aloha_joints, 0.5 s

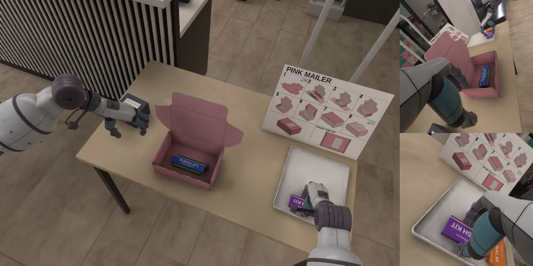R joints 43 50 -25 86 45 -58 15, 769 -475 25, 2 0 -100, 100 0 2, 47, tips 21 21 153, 30 88 155, 6 89 154. L joints 60 49 -37 105 78 -70 -18, 691 203 201, 5 -7 -100, -55 83 -9, 66, tips 21 -15 153, 30 -101 154, 6 -101 155. Torso joints 529. Base. Camera 290 -219 993, 52 20 -83, 40 -92 3
[1.041, 0.862, -0.649, 1.840, 1.366, -1.220, -0.315, 0.56, 0.021, -0.015, 0.153, 0.030, -0.101, 0.154, 0.006, -0.101, 0.155, 0.751, 0.872, -0.437, 1.508, 0.789, -1.015, 0.265, 0.39, 0.021, 0.021, 0.153, 0.030, 0.088, 0.155, 0.006, 0.089, 0.154, 0.529, 0.000, 0.000, 0.000]

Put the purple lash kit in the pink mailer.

[1.042, 0.861, -0.650, 1.837, 1.367, -1.220, -0.317, 0.56, 0.021, -0.014, 0.153, 0.030, -0.101, 0.154, 0.005, -0.102, 0.155, 0.834, 0.853, -0.451, 1.621, 0.755, -1.163, 0.350, 0.27, 0.023, 0.039, 0.150, 0.029, 0.078, 0.152, 0.006, 0.083, 0.153, 0.529, 0.000, 0.000, 0.000]
